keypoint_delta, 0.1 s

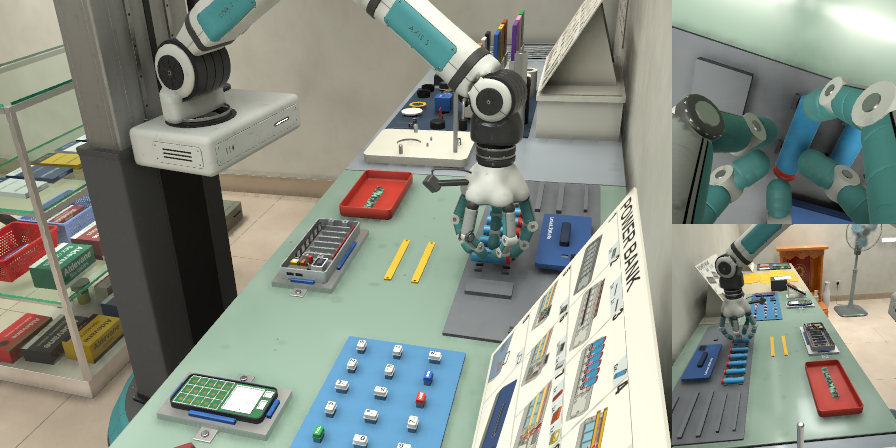R 218 533 967, -2 100 -5, 82 4 56, 32, tips 0 -20 143, 34 -15 147, 10 14 141, -23 25 147, -16 -6 141. Base. Camera 1343, -3 44 90, 100 7 0

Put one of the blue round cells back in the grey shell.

R483479506510500506483500488t500500500i484508494m500499500r513488493l501500500 B500500500
